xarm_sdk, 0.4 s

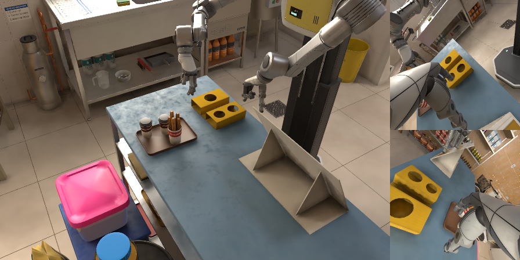R 597 -249 152, 19 -11 -98, 32 95 -4, 83, tips 10 2 135, 26 102 136, 7 101 135, -11 44 71. L 500 74 186, 17 15 -97, 17 97 18, 73, tips 9 10 133, 16 -111 135, 7 -47 80, -11 -44 71. Base. Camera 1440 805 1055, -49 -58 -66, -76 65 0
right.set_servo_cartesian([597.2, -249.1, 152.4, -177.7, 12.3, 161.6])
right.set_gripper_position(683)
right.move_thumb(10.5, 1.8, 135.1)
right.move_index(25.5, 101.7, 135.6)
right.move_middle(6.9, 101.0, 135.3)
right.move_ring(-10.6, 43.8, 70.8)
left.set_servo_cartesian([500.0, 73.6, 186.1, 169.6, 8.0, 168.7])
left.set_gripper_position(595)
left.move_thumb(8.8, 10.0, 132.8)
left.move_index(16.2, -111.0, 134.6)
left.move_middle(7.0, -46.6, 80.1)
left.move_ring(-10.7, -43.7, 71.2)
base.move(0.0, 0.0, 0.0)

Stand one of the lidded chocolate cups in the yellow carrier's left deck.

right.set_servo_cartesian([687.4, -241.7, 152.7, -180.0, 8.9, 144.0])
right.set_gripper_position(622)
right.move_thumb(10.4, 3.6, 133.8)
right.move_index(25.5, 98.6, 135.5)
right.move_middle(6.9, 98.2, 135.2)
right.move_ring(-10.6, 43.8, 71.8)
left.set_servo_cartesian([500.4, 73.9, 185.8, 169.7, 7.9, 168.8])
left.set_gripper_position(591)
left.move_thumb(9.2, 9.1, 132.8)
left.move_index(16.1, -112.3, 134.5)
left.move_middle(7.1, -46.6, 80.0)
left.move_ring(-10.7, -43.7, 71.3)
